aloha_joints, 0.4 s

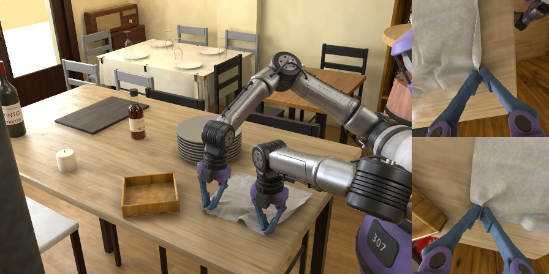R joints -55 147 47 91 118 -62 -3, 564 -224 20, 15 7 -99, -70 71 -6, 1. L joints 116 -7 -111 79 -58 74 -59, 436 -93 20, -1 0 -100, -71 71 0, 1. Torso joints 283. Camera 738 740 711, -15 -88 -44, -98 19 -3
[2.030, -0.114, -1.937, 1.380, -1.015, 1.291, -1.031, 0.01, -0.956, 2.568, 0.823, 1.580, 2.055, -1.076, -0.048, 0.01, 0.283]

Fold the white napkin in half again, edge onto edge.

[2.021, -0.119, -1.943, 1.382, -1.025, 1.279, -1.024, 0.03, -0.965, 2.567, 0.818, 1.581, 2.051, -1.071, -0.048, 0.02, 0.282]
